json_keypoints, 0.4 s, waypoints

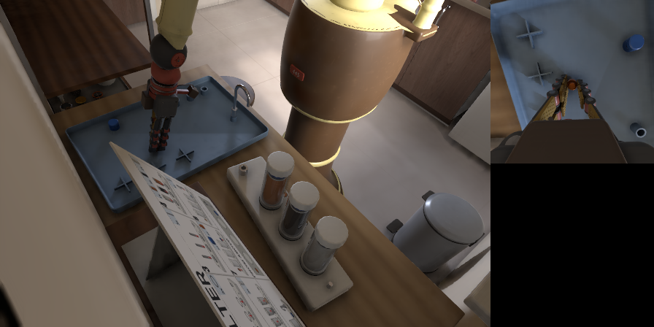R 668 -45 34, 24 -3 -97, -11 -99 0, 20. Base. Camera 873 583 720, -42 -48 -77, -81 58 8
{"arm": {"points": [639.7, -41.7, 150.2, 670.4, -25.4, 33.6, 665.8, -65.3, 33.7]}, "base": [0.0, 0.0, 0.000]}

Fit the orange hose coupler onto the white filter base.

{"arm": {"points": [637.3, -26.6, 189.1, 667.3, -14.8, 72.4, 663.4, -46.0, 72.5]}, "base": [0.2, 0.0, 0.000]}
